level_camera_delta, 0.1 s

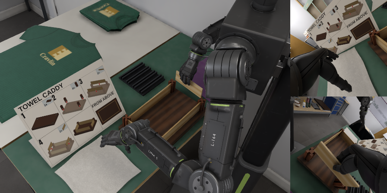R 209 950 955, 3 100 4, -61 5 -79, 3, tips 13 31 105, 18 47 105, 4 45 106, -11 42 102, -23 42 92. L -102 954 608, 0 100 0, 89 0 -46, 81, tips 13 11 103, 17 -88 105, 4 -90 105, -11 -90 102, -23 -88 86. Base. Camera 1106, 0 74 67, 100 0 0

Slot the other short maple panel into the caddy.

R500503500500500500498t500506498i500497499m500498499r500499500l500500500 L500500500500500500500t500499501i500499499m500500500r500500500l500500500 B500500500
